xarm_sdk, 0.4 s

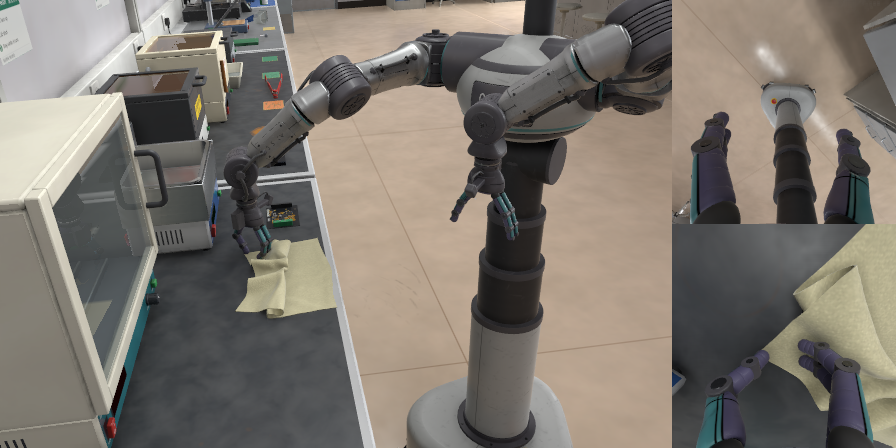R 398 -350 11, 0 0 -100, -19 98 1, 23, tips 0 -18 96, 8 17 96, -8 17 96. L 271 52 126, 0 0 -100, 0 -100 0, 83, tips 0 50 96, 8 -49 97, -8 -49 97. Camera 1039 396 569, -68 -57 -47, -62 78 -6
right.set_servo_cartesian([398.3, -350.2, 11.0, 179.7, -0.1, -169.0])
right.set_gripper_position(237)
right.move_thumb(0.0, -17.8, 95.6)
right.move_index(7.6, 16.6, 96.4)
right.move_middle(-7.6, 16.7, 96.4)
left.set_servo_cartesian([271.0, 51.9, 126.4, 180.0, 0.0, 0.0])
left.set_gripper_position(850)
left.move_thumb(0.0, 50.0, 96.0)
left.move_index(7.6, -49.3, 96.7)
left.move_middle(-7.6, -49.3, 96.7)

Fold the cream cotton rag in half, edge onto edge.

right.set_servo_cartesian([397.8, -350.8, 9.7, 179.6, -0.2, -169.0])
right.set_gripper_position(128)
right.move_thumb(0.0, -11.9, 95.5)
right.move_index(7.6, 10.9, 96.4)
right.move_middle(-7.6, 11.1, 96.4)
left.set_servo_cartesian([271.2, 51.6, 126.4, 180.0, 0.0, 0.0])
